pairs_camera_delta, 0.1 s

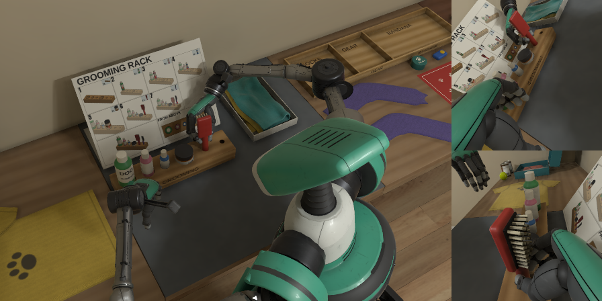R -66 -38 1557, 19 98 11, -95 21 -23, 14, tips 17 33 124, 22 64 125, 4 61 125, -12 58 121, -28 60 109. L -193 154 1303, -3 63 77, -15 76 -63, 75, tips 15 -2 124, 21 -92 126, 4 -92 126, -13 -92 122, -28 -94 107. Base. Camera 1272, 3 -63 -77

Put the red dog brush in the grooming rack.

R: position x=+1 y=+0 z=+1 grip=-14 thumb thumb_x=+0 thumb_y=+5 thumb_z=-1 index index_x=+0 index_y=-3 index_z=-1 middle middle_x=+0 middle_y=-2 middle_z=-1 ring ring_x=+0 ring_y=+1 ring_z=+0 little little_x=+0 little_y=+0 little_z=+0 | L: position x=+0 y=+0 z=+0 grip=+1 thumb thumb_x=+0 thumb_y=+0 thumb_z=+0 index index_x=+0 index_y=+0 index_z=+0 middle middle_x=+0 middle_y=+0 middle_z=+0 ring ring_x=+0 ring_y=+0 ring_z=+0 little little_x=+0 little_y=+0 little_z=+0
